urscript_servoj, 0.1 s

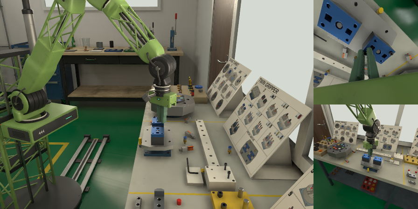R joints 1 34 103 0 43 108, 833 -14 108, 0 0 -100, -95 32 0, 8. Torso joints 580. Camera 1154 -875 535, -35 87 -35, 93 37 0
servoj([0.0177, 0.5967, 1.7959, -0.0045, 0.7509, 1.8847])
rq_move(235)
set_torso([0.580])

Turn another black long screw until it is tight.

servoj([0.0174, 0.5982, 1.7928, -0.0032, 0.7535, 2.2418])
rq_move(254)
